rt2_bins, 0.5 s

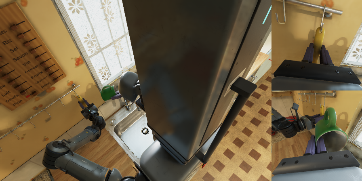R 542 -11 455, 50 82 -27, 86 -49 13, 9. L 681 155 439, 100 -2 7, -2 -100 0, 24. Base. Camera -124 202 1325, 54 -31 -78, -65 -74 -15

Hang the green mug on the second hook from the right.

0 128 128 128 128 128 128 254 128 128 128 128 128 128 114 128 128 128
